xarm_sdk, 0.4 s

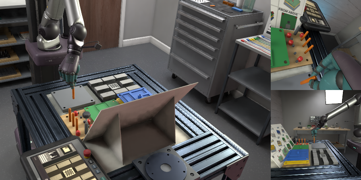R 572 -59 964, 0 -1 -100, 74 -67 1, 0, tips 15 36 124, 16 55 126, 6 45 63, -10 42 56, -22 42 51. Base. Camera 1597 -443 1643, -69 49 -53, 53 84 9
arm.set_servo_cartesian([572.0, -58.9, 964.2, 179.7, 0.2, 47.7])
arm.set_gripper_position(0)
arm.move_thumb(14.8, 35.9, 124.3)
arm.move_index(16.5, 54.8, 125.5)
arm.move_middle(6.3, 45.0, 63.1)
arm.move_ring(-10.4, 42.3, 55.8)
arm.move_little(-22.1, 42.2, 50.7)
base.move(0.0, 0.0, 0.0)

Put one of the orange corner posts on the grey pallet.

arm.set_servo_cartesian([506.2, -11.7, 963.7, 180.1, 0.3, 58.0])
arm.move_thumb(17.8, 53.8, 118.1)
arm.move_index(19.2, 38.6, 118.7)
arm.move_middle(6.3, 44.9, 62.9)
arm.move_ring(-10.6, 42.5, 55.7)
arm.move_little(-21.7, 42.2, 50.6)
base.move(0.0, -0.1, 0.0)
